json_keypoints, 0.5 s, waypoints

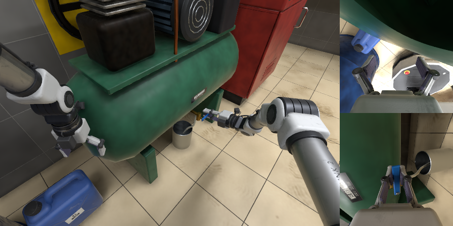R 774 -219 296, 69 68 -25, -18 -18 -97, 15. L 446 248 455, 0 0 -100, 0 -100 0, 96. Camera 136 -4 922, 72 -3 -70, -4 -100 0
{"right": {"points": [691.9, -301.3, 327.0, 777.2, -216.3, 313.5, 771.0, -222.7, 279.5]}, "left": {"points": [446.5, 248.2, 574.5, 446.4, 190.4, 454.5, 446.3, 306.4, 454.6]}}

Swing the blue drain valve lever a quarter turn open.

{"right": {"points": [687.2, -294.2, 340.9, 775.4, -214.7, 320.4, 775.3, -221.9, 301.8]}, "left": {"points": [446.5, 248.2, 574.5, 446.4, 190.3, 454.4, 446.4, 306.3, 454.6]}}
